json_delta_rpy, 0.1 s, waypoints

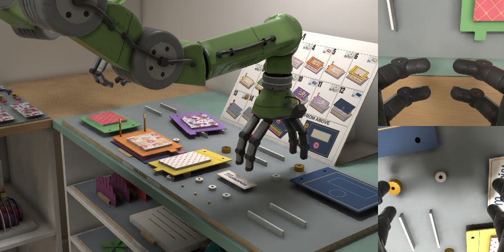R 530 -193 857, 0 1 -100, -99 15 0, 122, tips 18 -69 146, 18 69 146, -18 69 146, -18 -69 147. L 485 421 888, 0 0 -100, -100 1 0, 23, tips 18 20 131, 18 -19 131, -18 -19 131, -18 20 131. Base. Camera -225 -936 1277, 55 77 -32, 81 -58 1

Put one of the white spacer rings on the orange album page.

{"right": {"position": {"x": -0.5, "y": -0.1, "z": 0.8}, "rotation": {"roll": -0.2, "pitch": -0.2, "yaw": 0.7}, "grip": 1.00, "thumb": {"thumb_x": 0.0, "thumb_y": -4.8, "thumb_z": -0.1}, "index": {"index_x": 0.0, "index_y": 4.9, "index_z": -0.2}, "middle": {"middle_x": 0.0, "middle_y": 5.2, "middle_z": -0.1}, "ring": {"ring_x": 0.0, "ring_y": -4.8, "ring_z": -0.1}}, "left": {"position": {"x": -0.3, "y": 0.1, "z": 0.3}, "rotation": {"roll": 0.1, "pitch": -0.1, "yaw": -0.1}, "thumb": {"thumb_x": 0.0, "thumb_y": 0.4, "thumb_z": -0.2}, "index": {"index_x": 0.0, "index_y": -0.4, "index_z": -0.1}, "middle": {"middle_x": 0.0, "middle_y": 0.5, "middle_z": -0.2}, "ring": {"ring_x": 0.0, "ring_y": 0.1, "ring_z": -0.1}}, "base": {"forward": 0.1, "left": 0.1, "turn_left": 0.0}}
